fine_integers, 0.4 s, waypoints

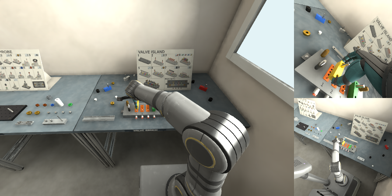R 468 203 83, 0 0 -100, 100 -5 0, 51, tips 13 6 105, 18 70 105, 3 70 105. Base. Camera 22 157 551, 72 -2 -69, -3 -100 0
46760,20332,8263,22723,21681,-99,5082,1323,625,10463,1763,6971,10509,336,6964,10537,0,0,0

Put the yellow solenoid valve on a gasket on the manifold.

46801,21111,7660,22389,22094,-17,3633,1366,1962,10366,1759,6013,10440,367,6455,10465,-3,-4,0
